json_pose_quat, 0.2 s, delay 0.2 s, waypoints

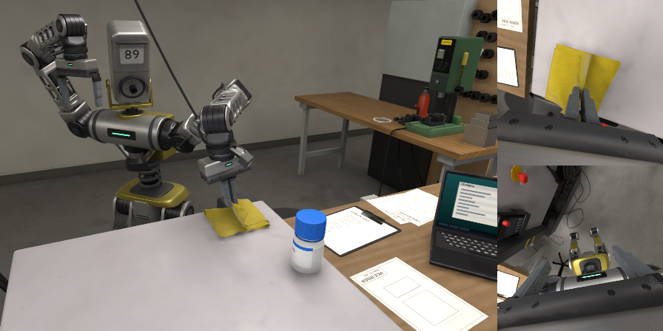R 280 6 229, 0 0 -100, 0 -100 0, 110. L 405 536 57, -11 12 -99, 73 -66 -17, 5. Camera 1149 833 473, -88 -30 -37, -33 94 2
{"right": {"position": [0.280, 0.006, 0.229], "rotation": [0.000, -1.000, 0.000, 0.000], "gripper": 0.110}, "left": {"position": [0.405, 0.536, 0.057], "rotation": [0.079, -0.911, -0.404, 0.027], "gripper": 0.005}}

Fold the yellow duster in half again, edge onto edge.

{"right": {"position": [0.279, 0.006, 0.229]}, "left": {"position": [0.416, 0.524, 0.035], "rotation": [0.067, -0.911, -0.407, 0.023], "gripper": 0.007}}
